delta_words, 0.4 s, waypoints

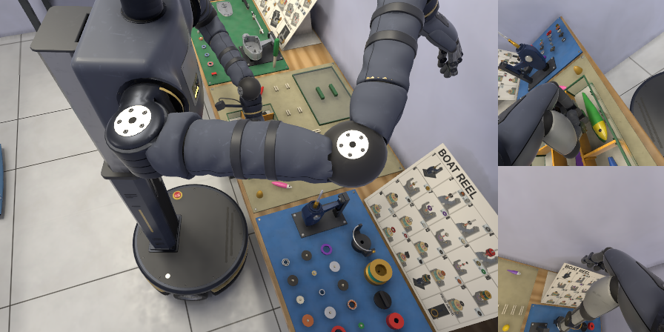R 362 481 556, 0 100 0, 100 0 0, 96, tips 15 -12 123, 21 106 124, 4 106 125, -13 107 122, -28 104 102. L 38 965 658, 0 100 0, -31 0 95, 0, tips 21 -44 80, 18 -48 125, 6 -44 75, -10 -40 67, -22 -39 60. Base. Camera 1764, 2 85 53, 100 -3 0

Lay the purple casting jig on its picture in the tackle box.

R down 1t500500500 L right 10 up 35t500500500i499500500m500500500r500500500l500500500 B500500500
